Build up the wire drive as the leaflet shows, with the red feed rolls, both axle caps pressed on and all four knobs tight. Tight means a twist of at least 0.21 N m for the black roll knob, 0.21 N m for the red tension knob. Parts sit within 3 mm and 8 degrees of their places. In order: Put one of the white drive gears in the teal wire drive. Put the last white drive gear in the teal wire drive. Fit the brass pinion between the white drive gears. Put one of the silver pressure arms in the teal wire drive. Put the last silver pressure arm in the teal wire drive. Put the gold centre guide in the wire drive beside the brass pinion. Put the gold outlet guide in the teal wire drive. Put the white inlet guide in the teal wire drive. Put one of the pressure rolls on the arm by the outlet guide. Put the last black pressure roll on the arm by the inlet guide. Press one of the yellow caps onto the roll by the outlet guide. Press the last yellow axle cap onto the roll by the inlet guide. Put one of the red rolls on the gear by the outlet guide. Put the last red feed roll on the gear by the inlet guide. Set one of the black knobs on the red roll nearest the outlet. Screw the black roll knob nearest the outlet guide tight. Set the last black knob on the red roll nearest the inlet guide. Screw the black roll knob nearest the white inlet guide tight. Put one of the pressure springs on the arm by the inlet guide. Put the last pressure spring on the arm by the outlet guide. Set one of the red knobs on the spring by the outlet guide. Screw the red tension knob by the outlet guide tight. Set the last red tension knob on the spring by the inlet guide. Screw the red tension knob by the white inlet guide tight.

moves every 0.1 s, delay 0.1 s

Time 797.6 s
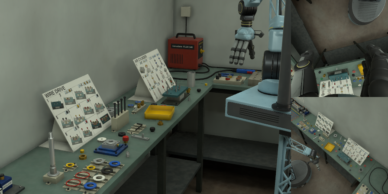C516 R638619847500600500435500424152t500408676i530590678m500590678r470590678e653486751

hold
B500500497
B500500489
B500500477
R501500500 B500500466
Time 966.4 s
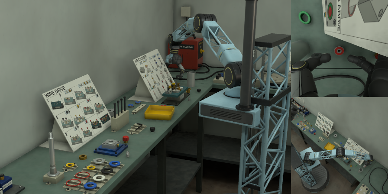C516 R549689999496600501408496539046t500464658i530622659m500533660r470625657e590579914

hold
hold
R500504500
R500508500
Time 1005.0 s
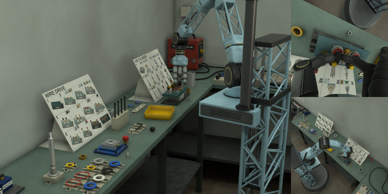C516 R554674925499599483493483402020t500475658i530620661m500518660r470618662e606527869

R500501500499532501500t500505498i500492506m500492496r500493505
R500501500499544501500t500506498i500492506m500491496r500493505
R500501500498551501500i500492505m500490496r500494504
R500501500498553501500i500493504m500489495r500494503
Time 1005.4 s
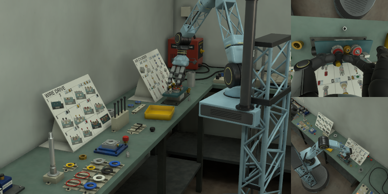C516 R554674926491598484452482414019t500476658i530613666m500518660r470611667e606526867

R499501500499551501500t500507497i500494504m500488494r500495503
R499501500500548501500i500494503m500487493r500495503
R499501501500546500500t500508497i500494503m500486493r500495503
R499501501500542499500i500494503r500494503e485495482
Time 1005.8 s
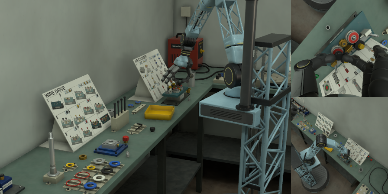C516 R554674926480598496404480482019t500476658i530603672m500519661r470604672e603521858

R499501501500539499500t500508496i500495503m500485492r500495502
R499501502500537499500i500495503r500495502
R499501502500536499500
R500501502499535499500t500509496i500497501r500497502
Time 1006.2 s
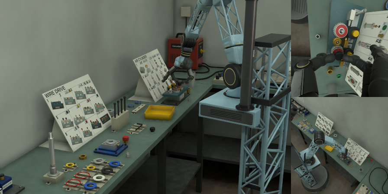C516 R554674926482598506408481533019t500476658i530598675m500518660r470598674e598520852

R500501502499535499500
R501501502499535499500
R501501502499534498500
R501501502498534498500
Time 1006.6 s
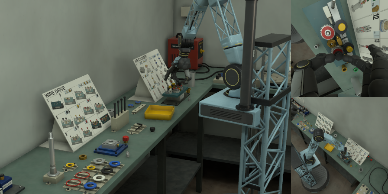C516 R554674926489599513438483577019t500476658i530595676m500518660r470596676e591520846

R501501502498536499500
R501501502498539500500
R502500502498540500500
R502500502497542500500e470510491
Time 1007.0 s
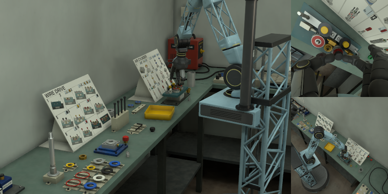C516 R554674926499599513496487599019t500475659i530595676m500517660r470595676e578523841

R501500501497544500500
R501500500498545500500
R501500500499546500500
R501500500499547500500
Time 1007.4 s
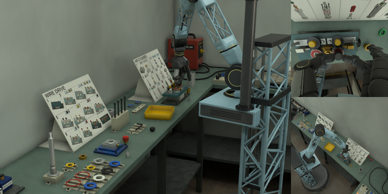C516 R554674926504600508552491585019t500475659i530595676m500517660r470595676e568526838

R501500500499548500500
R500500500500549500500
R500500500500549500500
R500500500500548499500
